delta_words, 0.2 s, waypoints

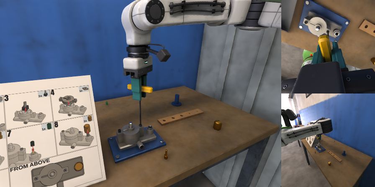R -6 172 419, 0 100 0, 50 0 86, 20. Base. Camera 364, -1 37 93, 100 2 0

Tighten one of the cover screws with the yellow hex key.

R left 1 near 1 ccw 28 close 20 B500500500
